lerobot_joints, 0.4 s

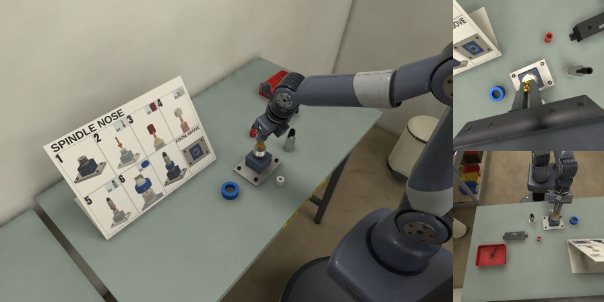R joints -15 19 95 -6 48 17, 505 100 140, 32 1 -95, 1 -100 0, 7. Torso joints 455. Base. Camera 66 616 800, 52 -44 -73, -65 -76 0
{"j1.pos": -14.7, "j2.pos": 18.9, "j3.pos": 94.9, "j4.pos": -5.9, "j5.pos": 47.9, "j6.pos": 17.4, "grip.pos": 7, "t1.pos": 455.0, "forward.pos": 0.0, "left.pos": 0.0, "turn_left.pos": 0.0}

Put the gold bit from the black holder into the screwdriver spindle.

{"j1.pos": -14.8, "j2.pos": 19.7, "j3.pos": 95.5, "j4.pos": -6.4, "j5.pos": 46.5, "j6.pos": 18.0, "grip.pos": 0, "t1.pos": 455.0, "forward.pos": -0.1, "left.pos": 0.1, "turn_left.pos": 0.0}
